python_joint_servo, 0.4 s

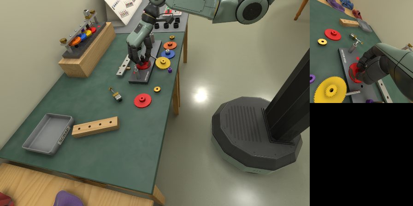R joints 2 23 83 28 -77 -45, 693 90 867, 3 4 -100, 72 69 5, 15, tips 19 38 149, 30 73 150, 8 72 149, -14 49 73. Torso joints 680. Base. Camera 450 665 1310, 24 -58 -78, -97 -20 -15
arm.servo_j([0.032, 0.400, 1.444, 0.490, -1.349, -0.781])
arm.gripper.move(0.015)
arm.move_thumb(0.019, 0.038, 0.149)
arm.move_index(0.030, 0.073, 0.150)
arm.move_middle(0.008, 0.072, 0.149)
arm.move_ring(-0.014, 0.049, 0.073)
torso.move(0.680)
base.move(0.000, 0.000, 0.000)

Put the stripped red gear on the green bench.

arm.servo_j([0.033, 0.403, 1.441, 0.491, -1.348, -0.781])
arm.gripper.move(0.000)
arm.move_thumb(0.019, 0.047, 0.147)
arm.move_index(0.030, 0.069, 0.149)
arm.move_middle(0.007, 0.070, 0.149)
arm.move_ring(-0.014, 0.051, 0.068)
